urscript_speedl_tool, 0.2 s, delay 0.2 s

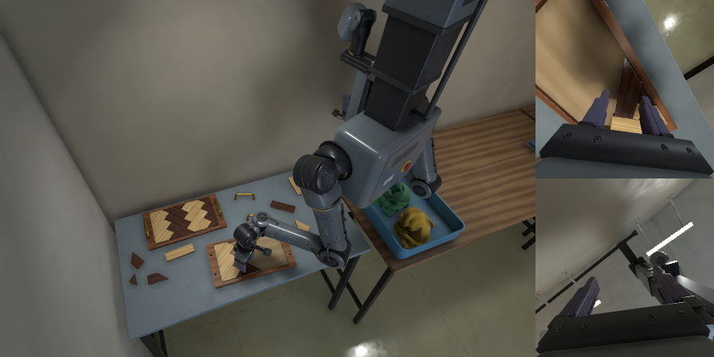R 370 748 1132, -21 -98 4, -69 12 -72, 94. L -43 1256 647, 0 100 0, -44 0 -90, 52. Camera 1305, 3 75 66, 100 -4 0

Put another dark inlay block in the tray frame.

speedl(in_tool([0.000, 0.000, 0.000, 0.00, 0.00, 0.00]), a=5) # right
rq_move(0) # right
speedl(in_tool([0.005, -0.205, 0.016, -0.02, 0.00, -0.10]), a=5) # left
rq_move(113) # left
